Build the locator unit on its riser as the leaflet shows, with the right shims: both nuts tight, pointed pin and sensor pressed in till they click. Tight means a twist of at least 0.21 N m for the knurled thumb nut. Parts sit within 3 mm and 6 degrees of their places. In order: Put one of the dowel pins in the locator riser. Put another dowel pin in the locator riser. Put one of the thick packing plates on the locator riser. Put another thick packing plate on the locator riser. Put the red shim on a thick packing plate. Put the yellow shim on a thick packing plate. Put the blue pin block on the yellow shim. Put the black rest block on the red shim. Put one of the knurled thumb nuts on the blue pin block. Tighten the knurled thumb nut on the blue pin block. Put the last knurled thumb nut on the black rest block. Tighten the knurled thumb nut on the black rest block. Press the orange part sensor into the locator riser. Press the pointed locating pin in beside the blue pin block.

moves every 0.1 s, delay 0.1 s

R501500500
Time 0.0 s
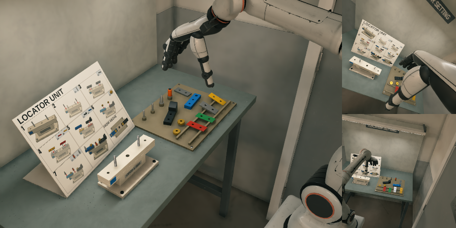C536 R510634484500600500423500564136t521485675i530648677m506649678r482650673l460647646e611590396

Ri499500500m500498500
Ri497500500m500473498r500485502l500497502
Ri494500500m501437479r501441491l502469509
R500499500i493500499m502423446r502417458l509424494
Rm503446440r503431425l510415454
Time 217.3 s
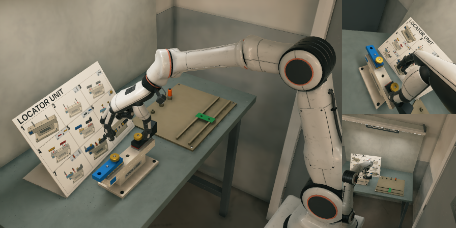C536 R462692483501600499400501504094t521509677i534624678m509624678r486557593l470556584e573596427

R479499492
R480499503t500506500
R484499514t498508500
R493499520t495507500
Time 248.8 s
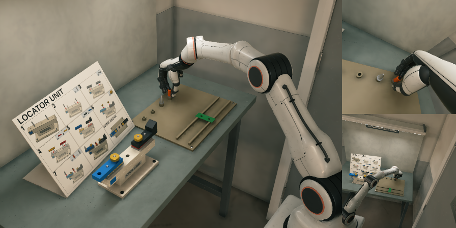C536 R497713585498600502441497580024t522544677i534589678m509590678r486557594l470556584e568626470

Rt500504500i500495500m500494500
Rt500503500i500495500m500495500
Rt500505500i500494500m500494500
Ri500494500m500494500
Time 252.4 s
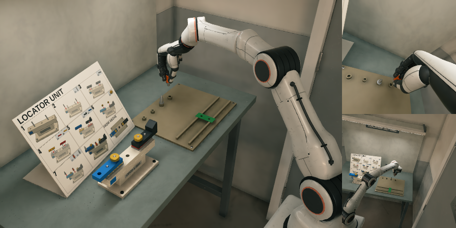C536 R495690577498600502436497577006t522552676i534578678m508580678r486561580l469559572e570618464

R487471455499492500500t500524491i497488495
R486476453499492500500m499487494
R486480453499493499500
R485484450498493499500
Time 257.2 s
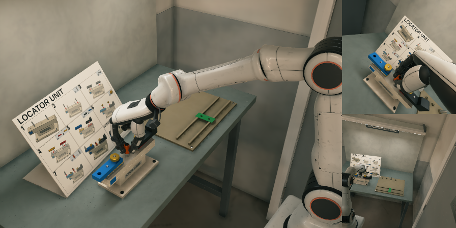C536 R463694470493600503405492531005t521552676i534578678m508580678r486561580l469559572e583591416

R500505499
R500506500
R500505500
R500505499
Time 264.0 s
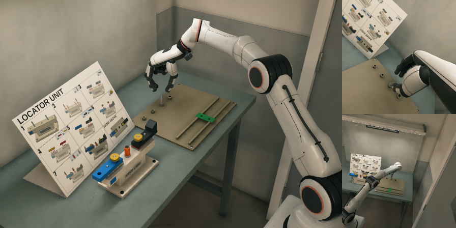C536 R488699570495600500403495523032t521539677i533593678m509593678r486557594l470556584e569628473

R501508503
hold
hold
hold
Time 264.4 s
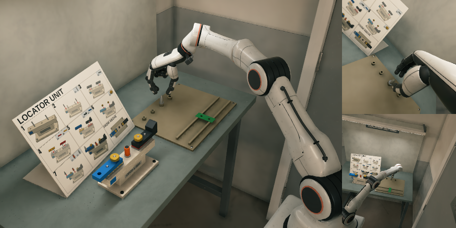C536 R489702572495600501403495524032t521539677i533593678m509593678r486557594l470556584e569631475

hold
hold
R499499498
hold
hold
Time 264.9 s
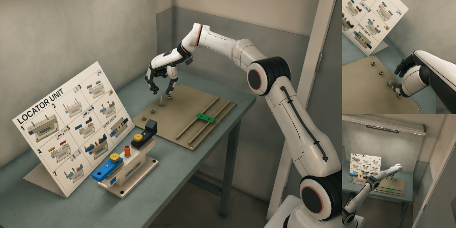C536 R488702572495600501403495524032t521539677i533593678m509593678r486557594l470556584e569630474

hold
R500507500500499500500
R500514501
R500517501
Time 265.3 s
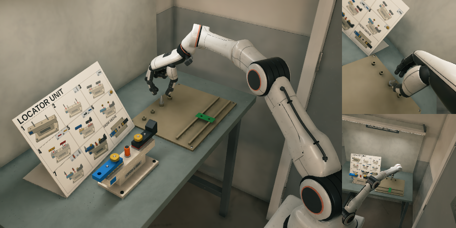C536 R488705572495600501403495523032t521539677i533593678m509593678r486557594l470556584e568631475

R500513500
R500512499
R500511499
R500508499
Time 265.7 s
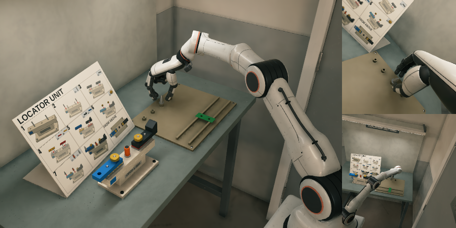C536 R488712572495600501403495523032t521539677i533593678m509593678r486557594l470556584e568634476

R500504499
hold
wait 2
Rt500506500i500494500m500495500
hold
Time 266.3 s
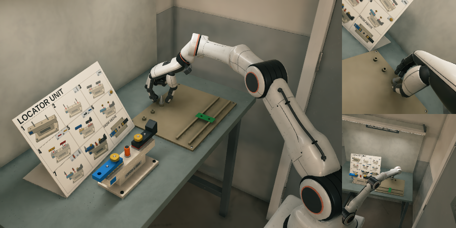C536 R488713572495600501403495523032t521539677i533593678m509593678r486557594l470556584e568634476

Ri500493500m500495500
Rt500505500i500493500m500495500
Ri500493500m500495500
Rt500504500i500493499m500495500
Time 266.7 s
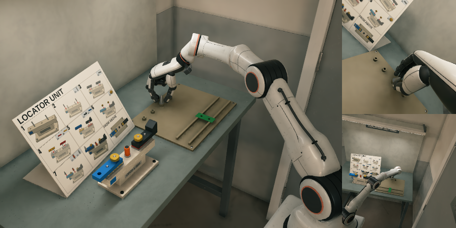C536 R488713572495600501403495523019t522546677i534585679m509587678r486557594l470556584e568634476

Rt500505500i500493499m500495500
Rt500505500i500494500m500495500
Rt499500500i500495500m500495500
Ri500501500m500495500
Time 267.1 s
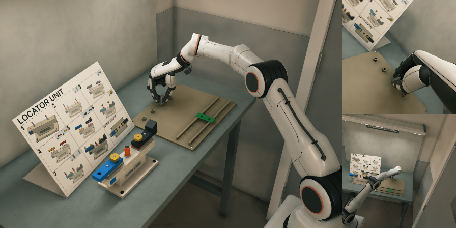C536 R488713572495600501403495523007t522550677i534577678m509580678r486557594l470556584e568634476

Rm500495500
Rt501509498i499496499m500499499r500500499l500500499
R500498499t502514496i499492498m499498497r500500496l500500496
R500496498t501511497i499494498m500499498l501500496
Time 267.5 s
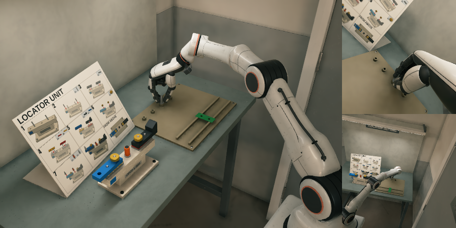C536 R488713572495600501403495523006t521549677i534577678m509576679r486557594l470556584e568634476

R500492498i499494498m500497498r500500496l501501496
R500489499t501510498i498493498m500497499r500500496l501501496
R500485499t502511497r500500496
R499480498r500501496l500501497
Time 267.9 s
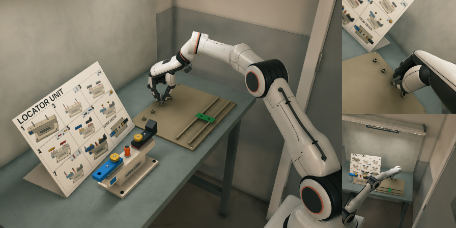C536 R487711572495600501403495523003t521552676i535575679m509577677r486557588l470557579e568633476

R499481499m500496498r500501496l500501497
Rt502512497i498492497m500495498r500501496l500501497
R501499499t502513496i497491497r500501496l500501497
Rt502510497i498493497m499496498
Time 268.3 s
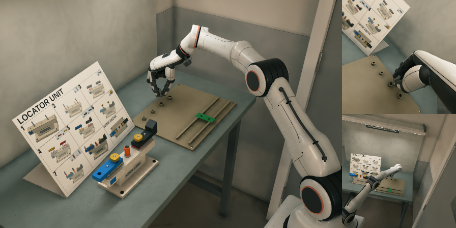C536 R487704572495600501403495523002t521553677i535575679m509577677r486558583l470558575e568632475

Rr499502498l500501498
hold
R500496497r499502499
R497483489
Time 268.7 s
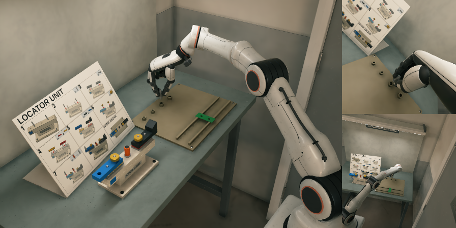C536 R487705572495600501403495523002t521553677i535575678m508577677r486560580l469559572e568632475

R494469479
R491465468500499500500t503512496m500496498r500501499
R488471460t503513496i497492497m500495498
R486477456500499500500t503515495i497491497m500494497
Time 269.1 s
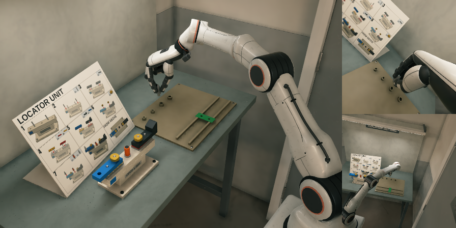C536 R485695564494600501403494522001t521553676i535575678m508577677r486561580l469559572e569623469

R485481454500499500500
R485484452
R484486450499498499500
R483487449
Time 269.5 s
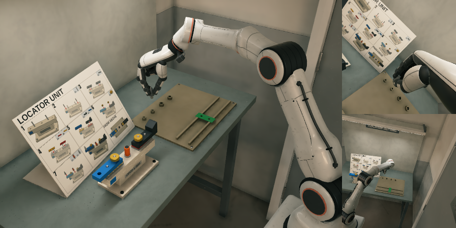C536 R478687545494600502403494522001t521554676i534575679m509576677r486561579l469559572e570610454

R482489451
R483490451499499500500
R484492450499498500500
R485493450
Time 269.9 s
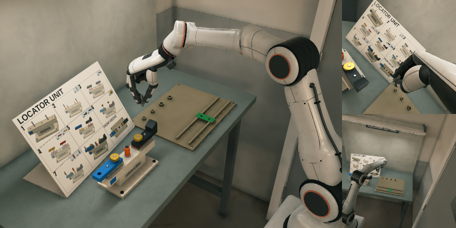C536 R471682523495600501402495520001t521554676i534575679m509576677r486561579l469559572e572601442

R485494450500499500500
R485495449500499500500
R484496449499498500500
R484496450
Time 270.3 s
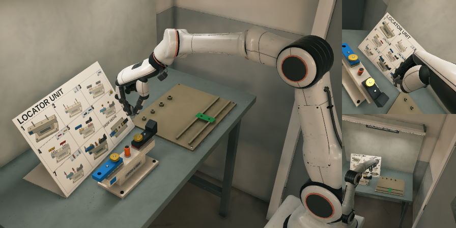C536 R463680498495600501402495518001t521554676i534575679m509576677r486561579l469559572e575595428

R485496450
R484498449500499500500
R483500450500498500500
R483500451
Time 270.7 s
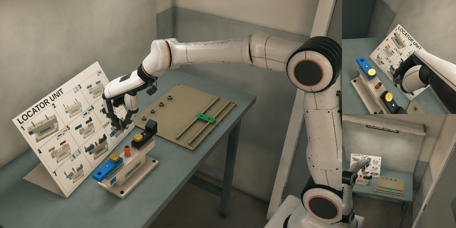C536 R455679477495600501402495517001t521554676i534575679m509576677r486561579l469559572e577593420

R484499452499499501500
R485500452499499501500
R486502453
R488503459499499500500
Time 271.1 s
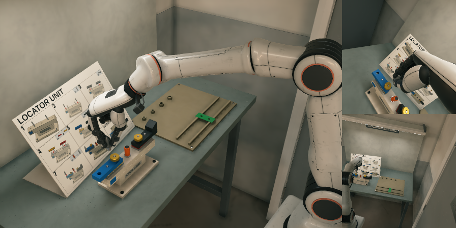C536 R448680456495600501401495515001t521554676i534575679m509576677r486561579l469559572e577592415

R491505467499498500500
R494507480
R498509489
R500506496
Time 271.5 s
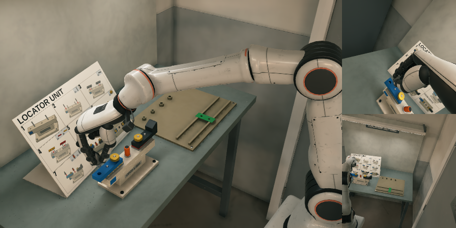C536 R444683443495600501401495514001t521554676i534575679m509576677r486561579l469559572e575593414

hold
hold
hold
hold
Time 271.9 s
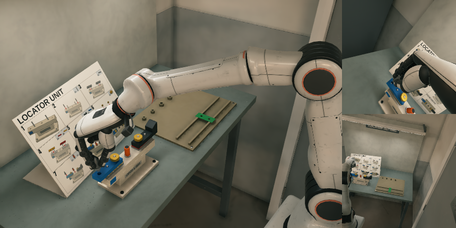C536 R443684443495600500401495514001t521554676i534575679m509576677r486561579l469559572e575593414

hold
R503498501
R503498502
hold
hold
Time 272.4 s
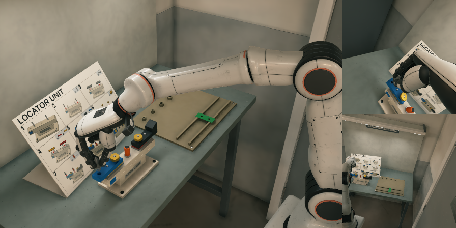C536 R444684443495600500401495514001t521554676i534575679m509576677r486561579l469559572e575593414

hold
R503502499501500504500
R504504499501500506500
R505504500501500505500
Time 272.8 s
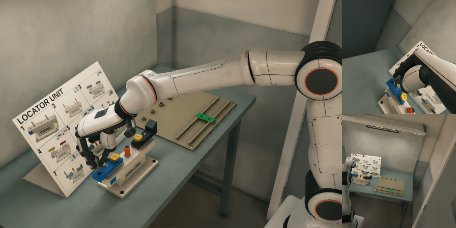C536 R444685443492600501401492513001t521554676i534575679m509576677r486561579l469559572e576592414

R503503501
R502502501
hold
hold
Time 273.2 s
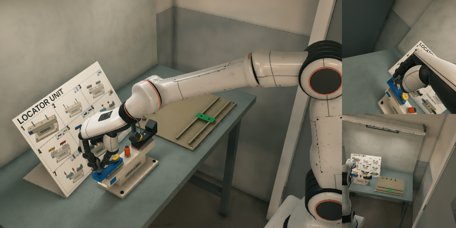C536 R444687443489599501402489513001t521554676i534575679m509576677r486561579l469559572e578592413

hold
R501499500
R500499500
R500501500
R501502500
R502502500
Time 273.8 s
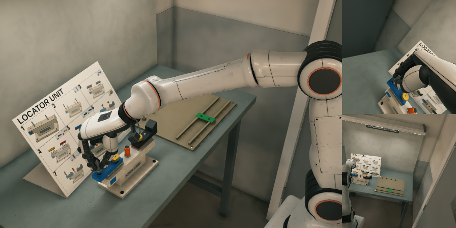C536 R444687443489599501402489513001t521554676i534575679m509576677r486561579l469559572e577592413

R502501500
hold
R501500500
hold
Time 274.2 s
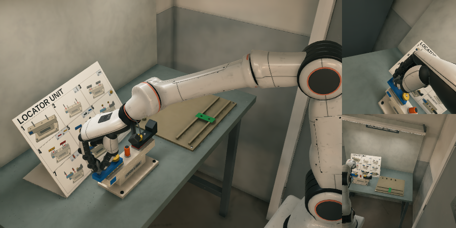C536 R444688443489599501402489513001t521554676i534575679m509576677r486561579l469559572e577592413

hold
R502501501
R502503500
R502504500
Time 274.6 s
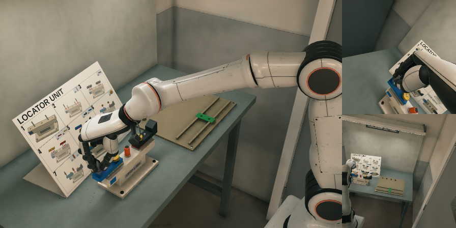C536 R444689443489599501402489514001t521554676i534575679m509576677r486561579l469559572e577592413

R501505500
R501506500
R501507500
R502506500
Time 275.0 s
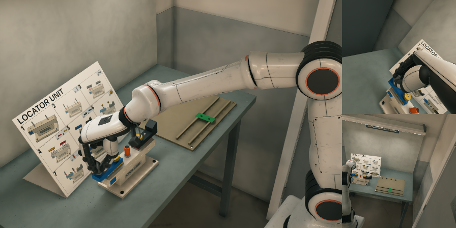C536 R444690443489599501402488514001t521554676i534575679m509576677r486561579l469559572e577592414

R502508500
R502509500
R502510500
hold
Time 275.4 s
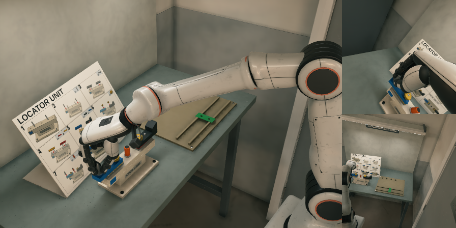C536 R444691443488599501402488514000t521554676i534575679m509576677r486561579l469559572e576592414

Rt503513496i497490496m500495498
hold
R501506500
hold
R501503500
R501500499
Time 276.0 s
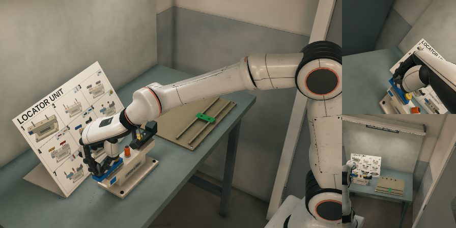C536 R444692443488599501402488514000t521554676i534575678m509576677r486561579l469559572e576593414

R502498499
R502497500
hold
hold
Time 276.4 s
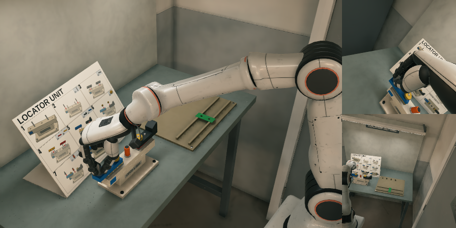C536 R444691443489599501402489514001t521554676i534575679m509576677r486561579l469559572e577593414

R501500500t501507498i499495498m500497499
R501501500t500501500i500501500m500499500
R501500500t500499500m500501500
R501498500t500499500i500502500m500502500
R501492500t500498500i500502500m500503500
R501484500t500497500i499503500m500504500
R501472500t500491500i500510499m500510500r500498505l501498505
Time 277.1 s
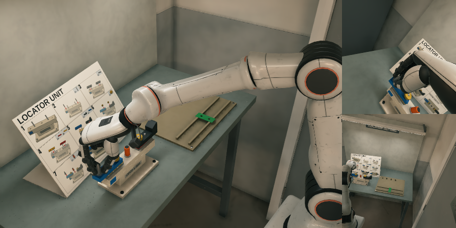C536 R444690443489599501402489514006t521551677i535578679m509579677r486561579l469559572e577592414

R502467500t501486499i499516499m500514500l500498505
R502475501t501486500i500516500m500515501r500497509l501498508
Rt500492500r500499506l501499506
Rr500500505l500500504
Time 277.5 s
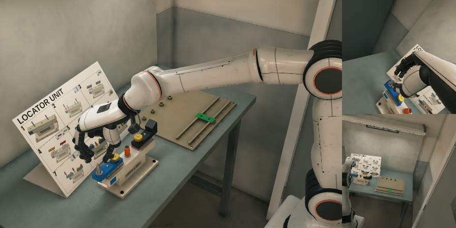C536 R444679443489599501402488514038t521536676i534595678m509595678r486558587l469556579e580591413

Rr500500503l500500502
R502497500t500499500i500501500m500501500r500500503l500500502
R504486499t500494500i500507500m500507500
R508475498t500488500i499512500m500512500r500499502l501500502
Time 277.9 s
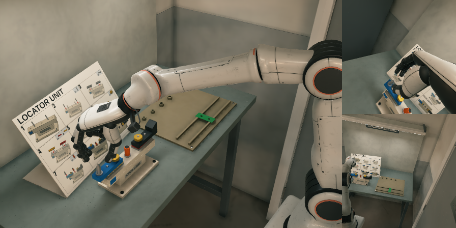C536 R445679443489599501402489514042t521535676i534598678m509598678r486558592l469556583e581591412

R517468496t500484501i499516500m500516500l501499501
R525469494t500483501i500517500m500517500l501499501
R533473491t500482500i500517500m500517500
R537482490t500482500i500517500m500517500
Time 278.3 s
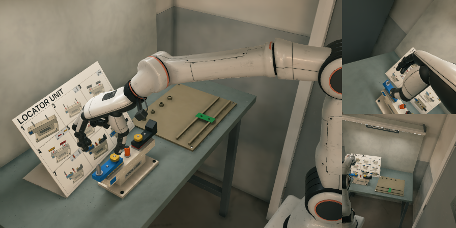C536 R452666441488599502402488514081t521516677i534618679m509618678r486557594l470555584e593589409

R536489491t500482500i500517500m500517500
R529495493t500483500i500513500m500517500
R517498496t501484498i500514499m500517500
Ri500508500
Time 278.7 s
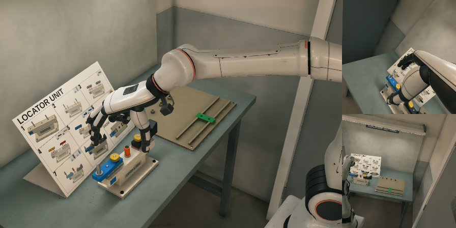C536 R465662437487599502402487514122t521494677i534637679m509638678r486557594l470555584e603589405

R501501501i500506499
Ri500503499
hold
hold
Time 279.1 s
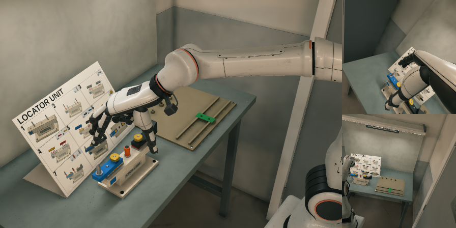C536 R466662437489599501402489513136t522485675i534647678m509649678r486557594l470555584e604589405

hold
hold
hold
hold
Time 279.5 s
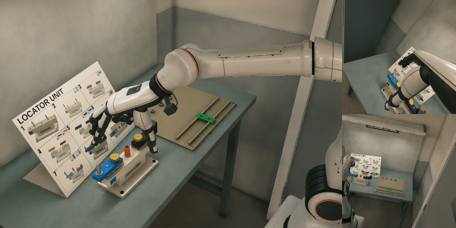C536 R466662437489599501402489513136t522485675i534646678m509649678r486557594l470555584e604589405

hold
hold
hold
hold
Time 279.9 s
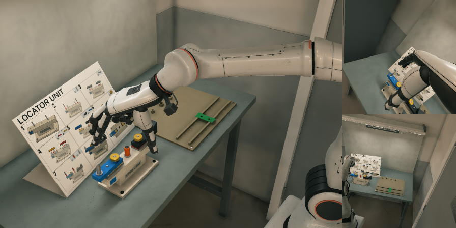C536 R466662437489599501402489513136t522485675i534646678m509649678r486557594l470555584e604589405

done
